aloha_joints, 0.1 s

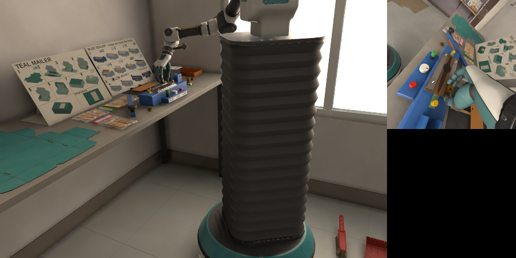R joints 0 53 79 86 -65 -66, 375 -484 864, -1 -1 -100, 68 74 -1, 30, tips 14 24 124, 24 69 125, 6 69 125, -10 41 61, -22 40 56. Torso joints 459. Base. Camera 398 1229 1277, -9 -92 -38, -99 12 -5
[-0.006, 0.920, 1.382, 1.499, -1.134, -1.143, 0.31, 0.014, 0.024, 0.124, 0.024, 0.069, 0.125, 0.006, 0.069, 0.125, -0.010, 0.041, 0.061, -0.022, 0.040, 0.056, 0.459, 0.000, 0.000, 0.000]

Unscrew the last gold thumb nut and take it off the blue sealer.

[-0.201, 0.975, 1.569, 1.351, -0.819, -0.658, 0.31, 0.015, 0.024, 0.124, 0.024, 0.069, 0.125, 0.006, 0.069, 0.125, -0.010, 0.039, 0.064, -0.021, 0.039, 0.058, 0.459, 0.000, 0.000, 0.000]
